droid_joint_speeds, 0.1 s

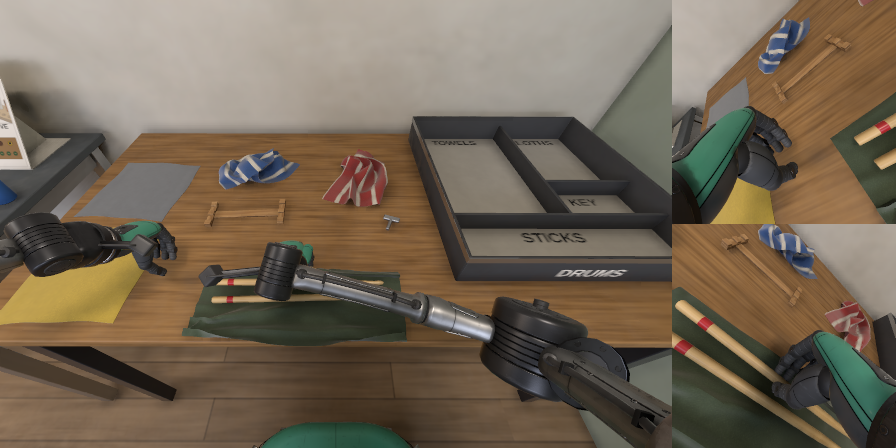R joints 46 9 -75 100 8 -89 70, 417 99 31, 0 -1 -100, 100 10 0, 8, tips 15 35 125, 21 58 125, 4 57 125, -12 54 121, -27 55 109. L joints 23 90 -43 122 45 -41 52, 434 351 72, 0 0 -100, -100 0 0, 22, tips 15 -28 124, 21 -65 126, 4 -66 125, -13 -66 122, -27 -68 109. Torso joints 282. Base. Head 0 43. Camera 119 0 536, 67 0 -74, 0 -100 0

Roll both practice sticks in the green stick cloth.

[-0.03, 0.00, -0.02, -0.04, -0.03, 0.05, 0.01, 1.00, 0.000, 0.000, 0.000, 0.000, 0.000, 0.000, 0.000, 0.000, 0.000, 0.000, 0.000, 0.000, 0.000, 0.000, 0.000, 0.00, 0.00, 0.00, 0.00, 0.00, 0.00, 0.00, 0.76, 0.000, 0.000, 0.000, 0.000, 0.000, 0.000, 0.000, 0.000, 0.000, 0.000, 0.000, 0.000, 0.000, 0.000, 0.000, 0.000, 0.000, 0.000, 0.00, 0.00, 0.00]
